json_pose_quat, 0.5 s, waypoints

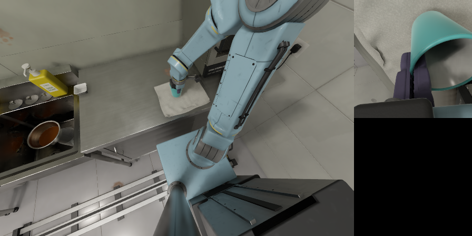R 389 6 97, 10 -1 -99, 99 0 10, 2. Camera -2 163 607, 42 -16 -90, -36 -93 0
{"arm": {"position": [0.389, 0.006, 0.097], "rotation": [0.038, 0.707, 0.705, 0.035], "gripper": 0.002}}

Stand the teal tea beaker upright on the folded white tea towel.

{"arm": {"position": [0.390, -0.033, 0.091], "rotation": [0.043, 0.702, 0.710, 0.033], "gripper": 0.000}}
